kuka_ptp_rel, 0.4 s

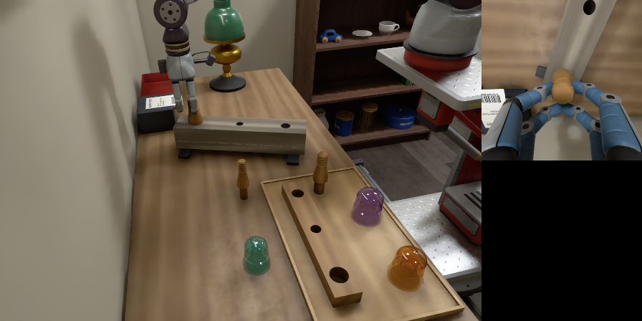R joints 7 56 78 0 46 -97, 879 -84 132, 0 0 -100, 0 100 0, 22, tips 18 -17 146, 18 21 146, -18 5 141, -18 -5 141. Torso joints 530. Base. Camera 896 782 566, -15 -79 -59, -98 21 -5

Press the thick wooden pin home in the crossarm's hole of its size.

PTP_REL {A1 0.01, A2 -0.40, A3 0.06, A4 0.00, A5 0.34, A6 -0.01}
GRIP(24.3)
SET_thumb({thumb_x 0.1, thumb_y -21.7, thumb_z 8.6})
SET_index({index_x 0.0, index_y 31.6, index_z 14.5})
SET_middle({middle_x 0.0, middle_y 17.5, middle_z 9.1})
SET_ring({ring_x 0.0, ring_y -17.4, ring_z 9.1})
